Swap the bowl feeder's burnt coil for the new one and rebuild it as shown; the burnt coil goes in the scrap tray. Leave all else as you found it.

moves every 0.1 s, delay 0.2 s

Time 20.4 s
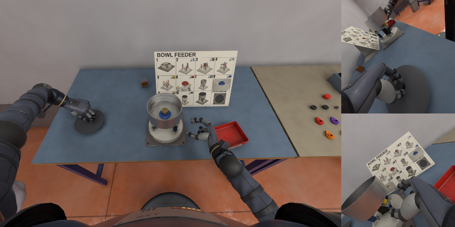C555 R523638329417531546548500588046t515516624i524577625m506577625r490540566l479539560e590622216 L391662354500600500400500497015t515471624i524440625m506441625r490457556l478459551e393585290 E500555

R490503506 Lt501481494i498510496m500509496
R479507512 Lt501491498i499504499m500504499
R476508513 Lt500501500i500499500m500499500
R479508511 L499497501t500502500i500498500m500498500
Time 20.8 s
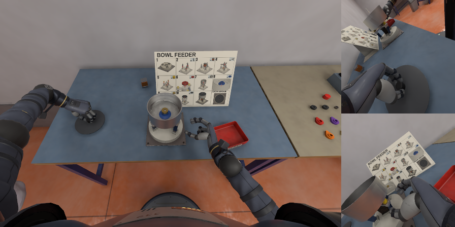C555 R520639331416531546548500588046t515516624i524577625m506577625r490540566l479539560e586625219 L391662354500600500400500497015t515471624i524440625m506440625r490457556l478459551e393585291 E500555

R484506509 L500485500t500503500i500497500m500497500
R488504507 L504473499500502500500t500503500i500496500m500496500
R493502503 L515470497500507500500t500508500i500490500m500489500r500501502l500501502
L527473497500512499500t500509500i500488500m500488500r500502506l500501503
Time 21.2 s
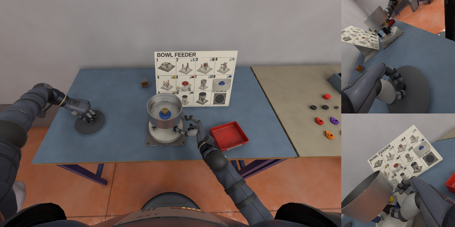C555 R511642336416531546548500588046t515516624i524577625m506577625r490540566l479539560e578628222 L392656354499600500400499498022t515474624i524437626m506437626r490457556l478459551e389583287 E500555

L536475497500515499500t500506500i499491500r500502504l501503504e494491499
L541475497500518500500r500503504l501501505
L544475496500519500500r500502504
L544476495499519500500m500499499
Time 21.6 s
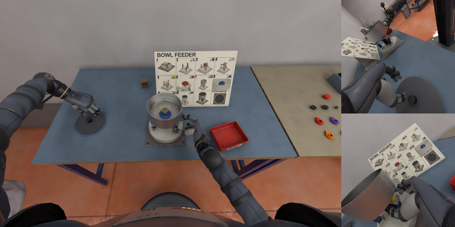C555 R510642336417531546548500588046t515516624i524577625m506577625r490540566l479539560e577628223 L404646353500600500401500516041t515482624i524425626m506426626r490459560l478461555e385579286 E500555

L543475496499519500500l500500502
L544475496500519499500r500500502
L544476496500519499500
L544476496499519500500r500499501e517493519
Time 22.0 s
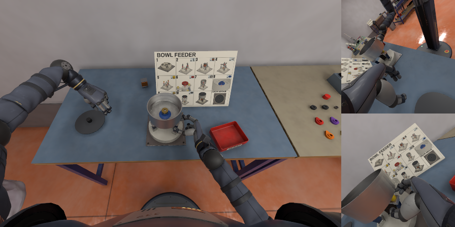C555 R510643336417531546548500588046t515516624i524577625m506577625r490540566l479539560e578628223 L423636351499600500410499544042t515482624i524425626m506425625r490461564l479461558e389578291 E500555

L544475496499519500500r500499501e519491521
L544475496500519500500
L543476496500519500500
L542477497500519500500
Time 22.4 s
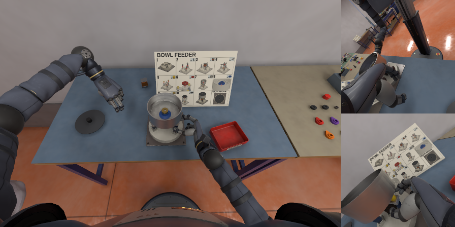C555 R510642336417531546548500588046t515516624i524577625m506577625r490540566l479539560e578628223 L442625349500600500427500568042t515482624i524425626m506424625r490460566l478461559e397575299 E500555

L540481496499518500500e527485521
L539485496499518500500e527478521
L544489496500518499500e532481520
L550492495500518499500e540486520
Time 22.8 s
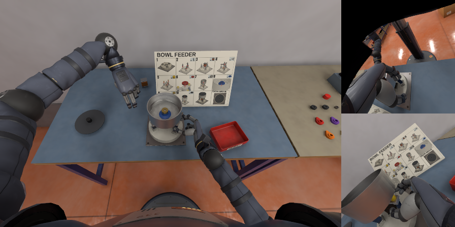C555 R510642336417531546548500588046t515516624i524577625m506577625r490540566l479539560e577628223 L462615348499600500452500588042t515482624i524425626m506424625r490460566l478461559e409569309 E500555

L552496495500518500500e544485518
L550500496500518500500e547490514
L543507496500516500500e544492510
L534517496500513500500e539499506
